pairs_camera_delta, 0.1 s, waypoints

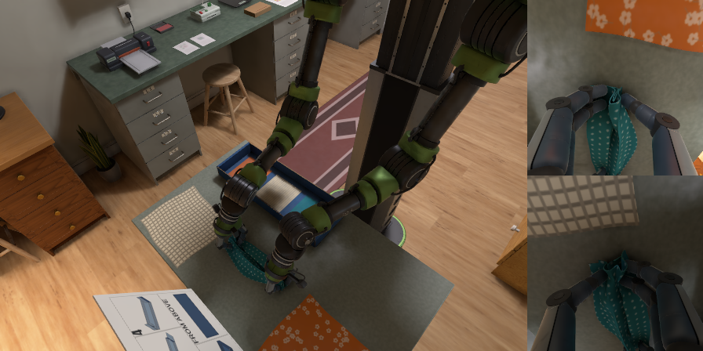R -98 219 1043, 9 62 78, 77 -54 34, 17, tips 0 -19 144, 12 19 147, -12 12 146. L 50 323 943, 6 64 77, -70 58 -42, 17, tips 0 15 145, 12 -19 146, -12 -19 146. Base. Camera 950, -7 -64 -77

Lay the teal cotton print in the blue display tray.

R: position x=-2 y=-1 z=-3 rotation rx=-1.1 ry=-0.2 rz=+0.6 grip=+4 thumb thumb_x=+0 thumb_y=-1 thumb_z=+1 index index_x=+0 index_y=+0 index_z=+0 middle middle_x=+0 middle_y=+6 middle_z=+0 | L: position x=+1 y=-3 z=-2 rotation rx=-0.2 ry=-0.1 rz=+0.1 grip=+4 thumb thumb_x=+0 thumb_y=+4 thumb_z=+0 index index_x=+0 index_y=-1 index_z=+1 middle middle_x=+0 middle_y=+0 middle_z=+1 | base forward=+1 left=+0 turn_left=+0.0
